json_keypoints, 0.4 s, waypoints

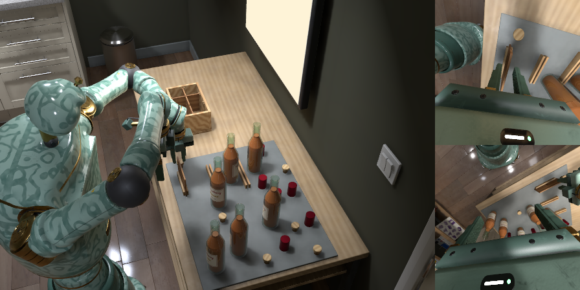R 346 45 1180, 0 0 -100, 0 100 0, 110. L 370 290 942, 0 0 -100, 97 26 0, 24. Base. Camera 499 -907 2161, 1 72 -69, 100 -2 -1
{"right": {"points": [346.0, 44.6, 1300.4, 346.0, -20.3, 1180.4, 346.0, 109.7, 1180.4]}, "left": {"points": [370.2, 290.1, 1062.2, 391.8, 295.5, 942.3, 349.2, 284.1, 942.2]}, "base": [0.0, 0.0, 0.000]}

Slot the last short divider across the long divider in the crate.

{"right": {"points": [346.0, 45.0, 1300.3, 346.1, -20.0, 1180.3, 346.1, 110.0, 1180.3]}, "left": {"points": [372.1, 291.9, 1029.3, 393.9, 297.2, 909.3, 351.3, 285.7, 909.2]}, "base": [0.1, 0.2, 0.000]}
